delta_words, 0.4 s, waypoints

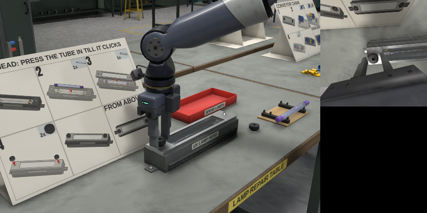R -2 392 780, 0 100 0, 54 0 84, 39. Base. Camera 1316, 0 37 93, 100 0 0

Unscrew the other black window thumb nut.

R down 1 near 1 cw 43 B500500500
